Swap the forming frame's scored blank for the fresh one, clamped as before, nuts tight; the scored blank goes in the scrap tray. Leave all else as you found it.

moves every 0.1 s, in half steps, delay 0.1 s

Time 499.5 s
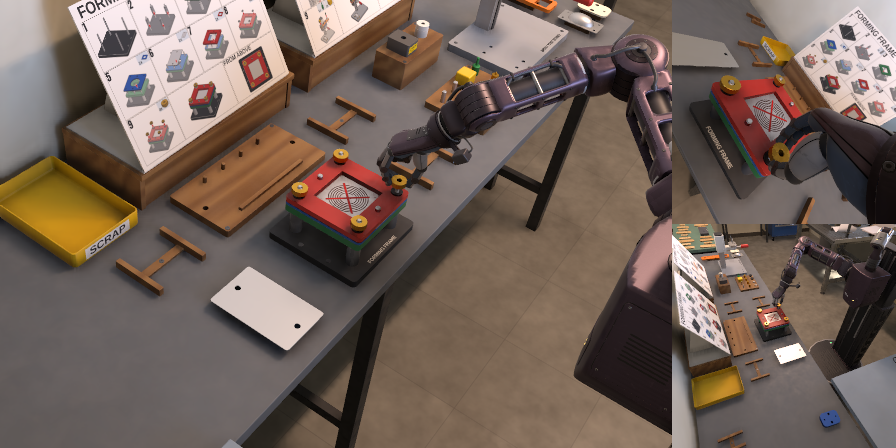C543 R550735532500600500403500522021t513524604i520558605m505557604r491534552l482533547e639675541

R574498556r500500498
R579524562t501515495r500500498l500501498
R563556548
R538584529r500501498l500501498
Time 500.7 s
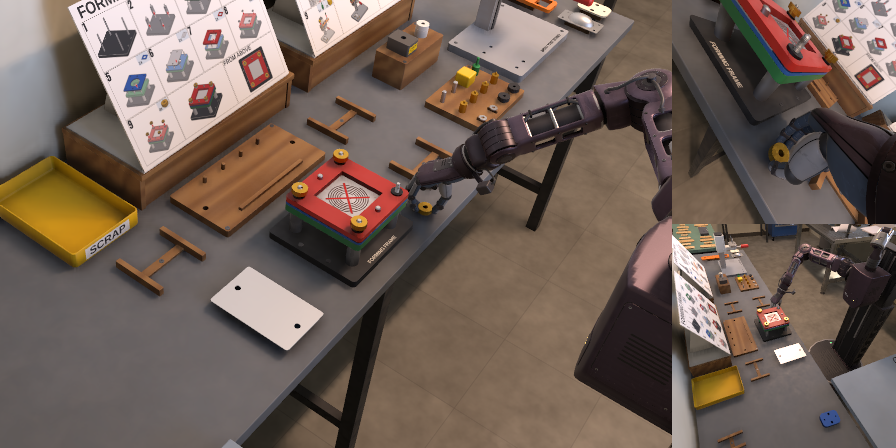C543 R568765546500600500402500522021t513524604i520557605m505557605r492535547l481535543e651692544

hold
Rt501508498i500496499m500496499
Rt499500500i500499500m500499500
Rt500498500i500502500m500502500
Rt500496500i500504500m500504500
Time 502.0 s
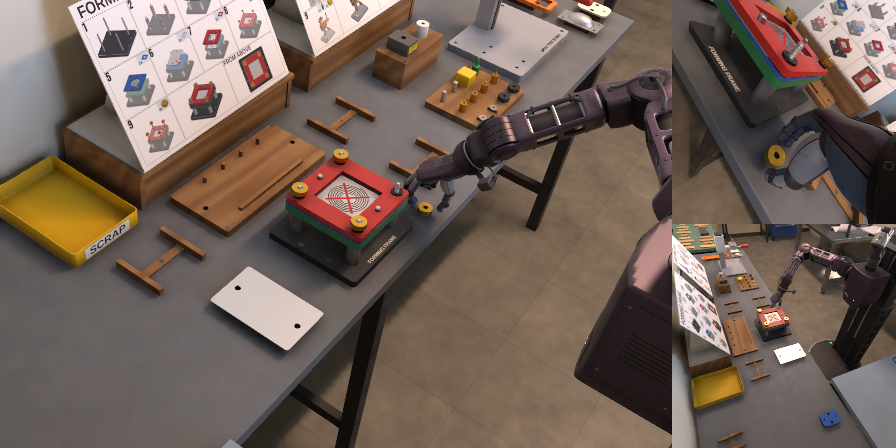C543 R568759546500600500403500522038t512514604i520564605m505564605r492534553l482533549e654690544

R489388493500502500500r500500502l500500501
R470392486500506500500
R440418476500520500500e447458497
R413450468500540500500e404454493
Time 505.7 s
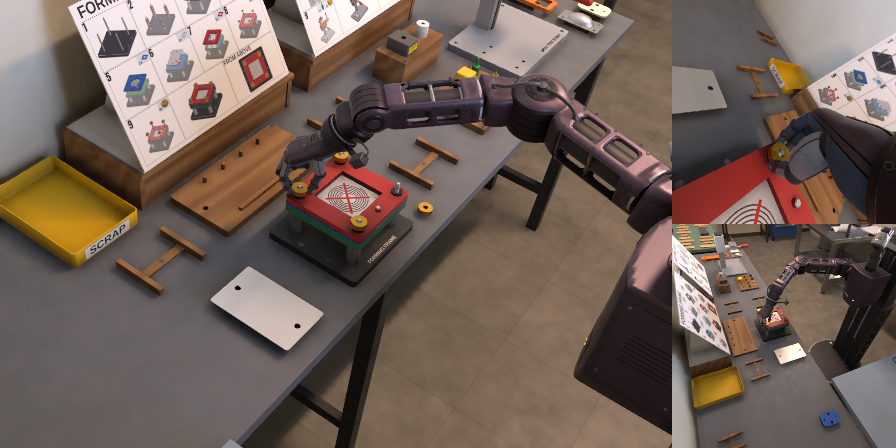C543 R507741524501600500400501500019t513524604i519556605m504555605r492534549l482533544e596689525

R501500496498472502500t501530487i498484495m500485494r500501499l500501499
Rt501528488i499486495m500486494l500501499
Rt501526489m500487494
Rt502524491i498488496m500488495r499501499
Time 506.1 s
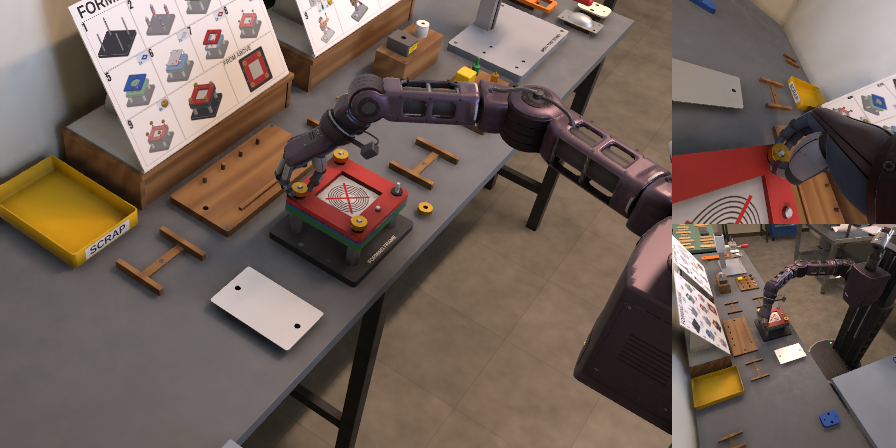C543 R507741524500600500402500480019t511524604i521555605m506556605r492535548l482534543e595694525

Rt501500500i500510500m500509500r500500501l501500500
Rt501500500i500515502m501512502r500499500
Ri499515501m501513502
Ri500515500m501514501
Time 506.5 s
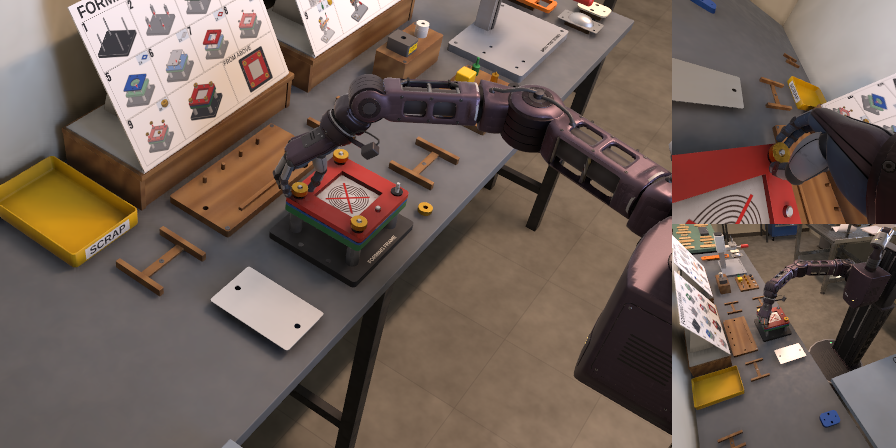C543 R507741524500600500402500480033t511523604i521568606m506567607r492535548l482534543e595694525

Ri502514498m501511499
Ri502509499m501510498r500501500
hold
hold
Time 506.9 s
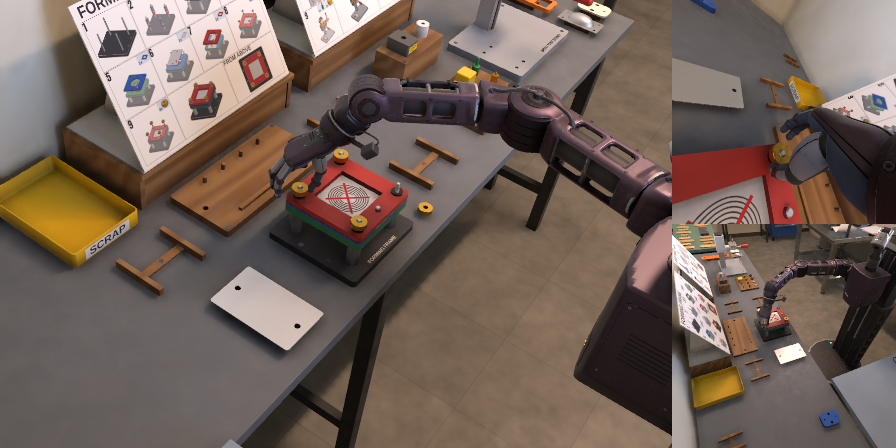C543 R507741524500600500402500480046t511522604i522581605m507580605r492535548l483534543e595694525

Rm500501500
Ri500499500
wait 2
R489500510502514500500
R479502521502530500500
R468502519502538500500
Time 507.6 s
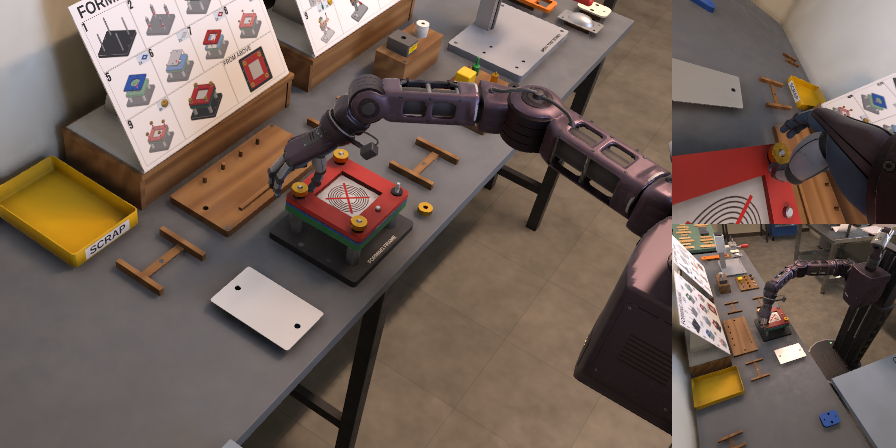C543 R506741526500600500401500486048t512520604i522580605m507581605r492535548l483534543e594693524

R463502507500538500500
R465500493500538500500e467486464
R473498480500536502500
R492496469502526502500
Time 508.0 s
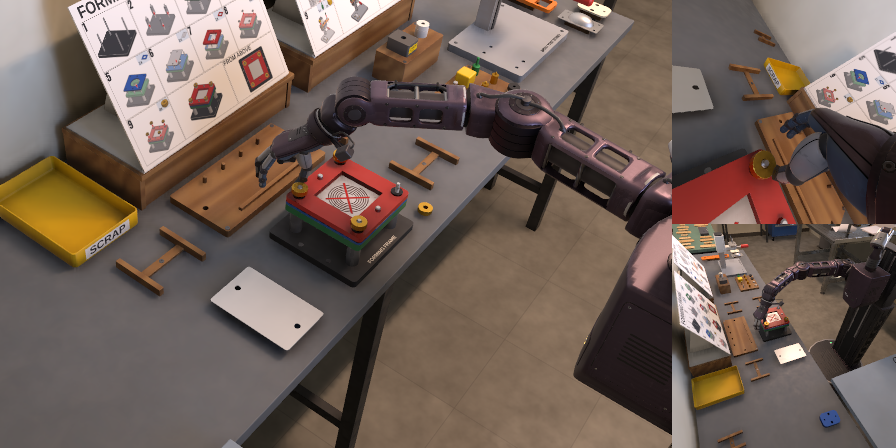C543 R499742528501600500401501512046t509522604i522580605m507581605r492535548l483534543e588691518

R509496462502514500500
R526498468
R540502482
R543502502
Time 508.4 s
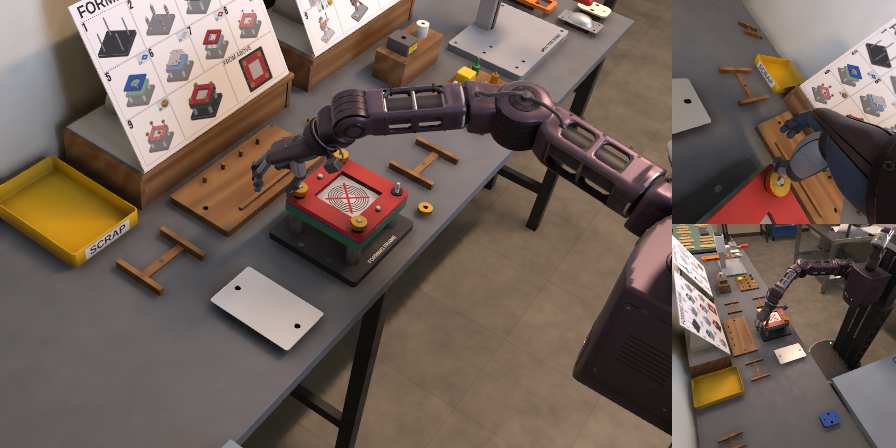C543 R500741522500600501402500521037t511531602i522580605m507581605r492535548l483534543e590688519

R537502521
R517500534
R497500539
R476500530
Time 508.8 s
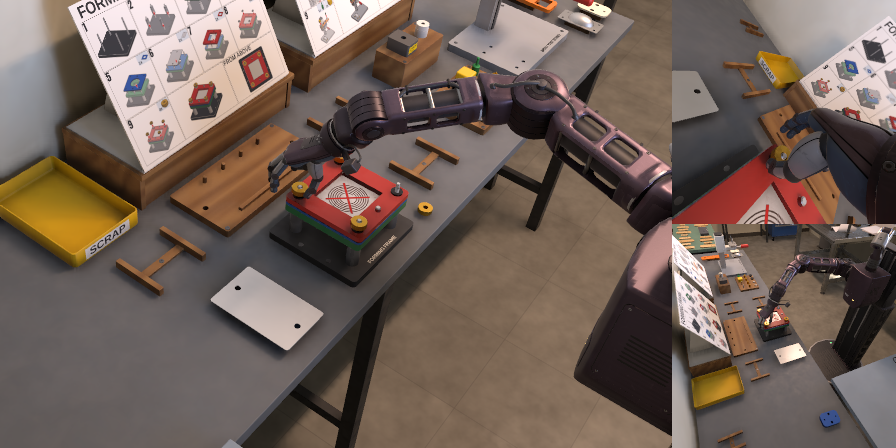C543 R506741525500600500402500522048t516520605i522580605m507581605r492535548l483534543e595687524

R462500515
R460500491500500500500
R468500474
R487498463
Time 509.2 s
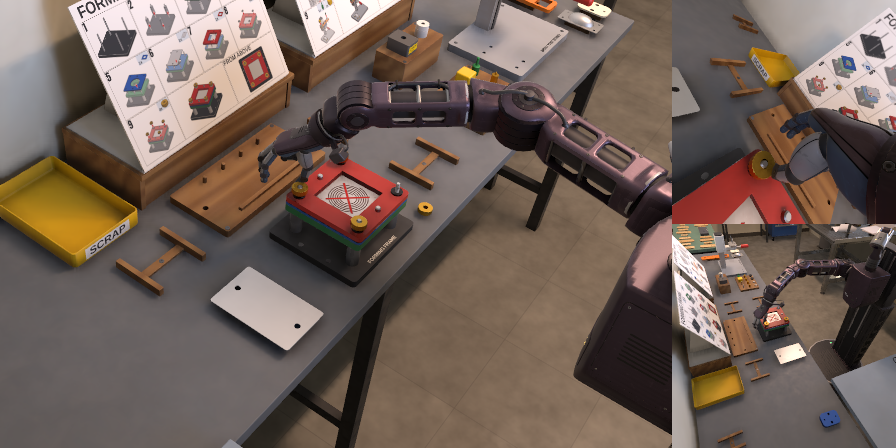C543 R501741529501600500402501522046t509522604i522580605m507581605r492535548l483534543e590690519

R504498459e504478501
R526498466e523472521
R540500480
R543502502
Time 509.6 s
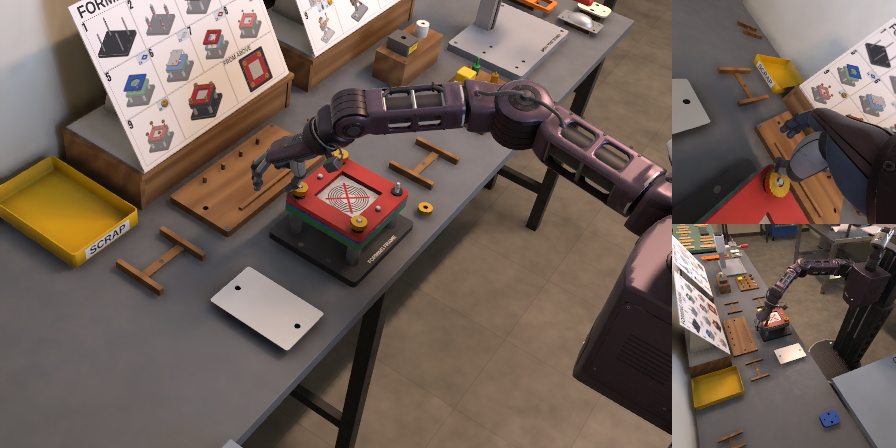C543 R501741522500600500402500521036t513532602i522580605m507581605r492535548l483534543e591686520

R537502521
R519502536
R498500541
R476502532
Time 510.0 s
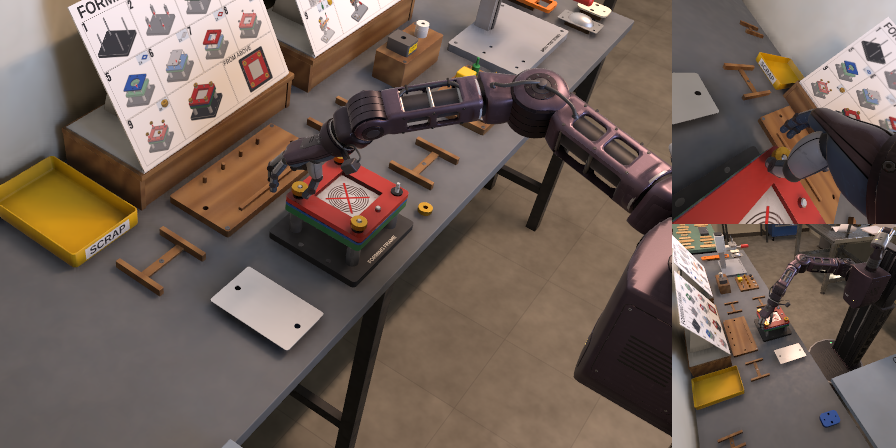C543 R506740525500600500402500522049t517520605i522580605m507581605r492535548l483534543e595686524

R462500515
R461500493
R468498474
R487498463
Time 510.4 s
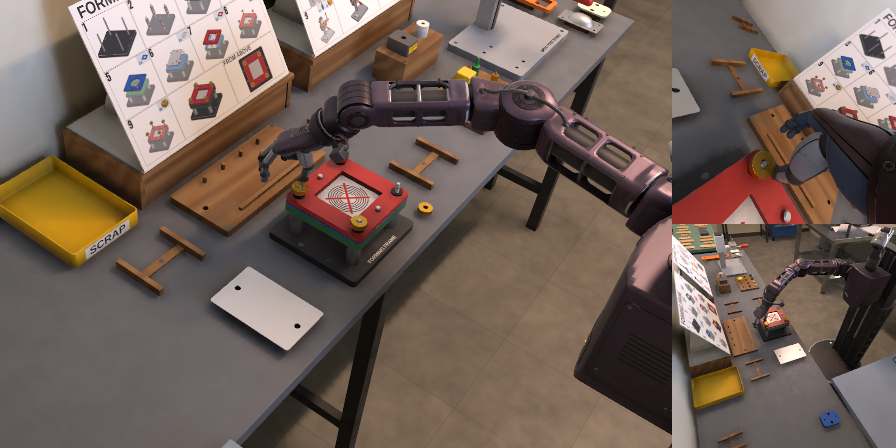C543 R500741529501600500402501522047t507522604i522580605m507581605r492535548l483534543e589690518

R504500457
R525500464
R539502478e532474530
R543502502
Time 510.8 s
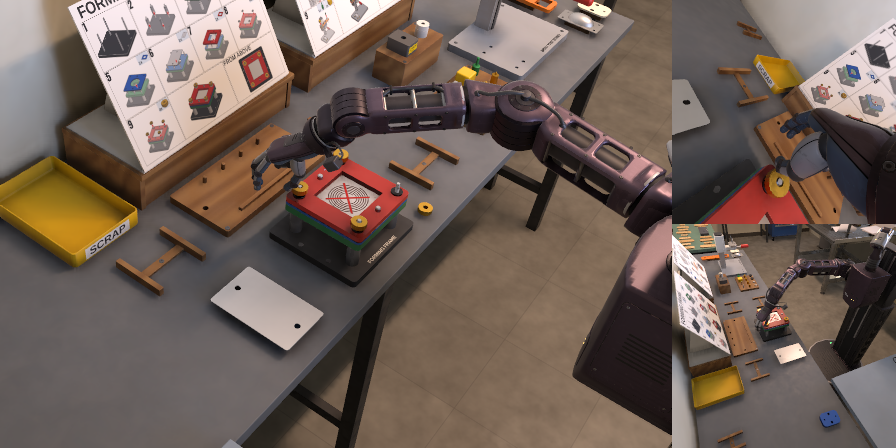C543 R500740522500600500402500521035t510533601i522580605m507581605r492535548l483534543e590687519

R538504523
R519504536
R500502540
R476500534
